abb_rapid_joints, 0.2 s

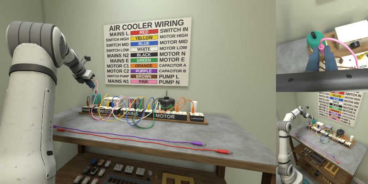R joints -30 21 73 -34 50 55, 702 257 170, 73 -7 -68, -16 -98 -7, 10. Torso joints 200. Camera -55 -208 248, 97 22 -14, 22 -97 0
MoveAbsJ [-29.6,21.0,72.9,-33.5,49.8,54.5], vmax, fine, tool0;
g_MoveTo 10.1;
Set_torso [200.3];

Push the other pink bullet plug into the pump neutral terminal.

MoveAbsJ [-29.7,20.7,80.3,-39.5,42.3,55.9], vmax, fine, tool0;
g_MoveTo 0.2;
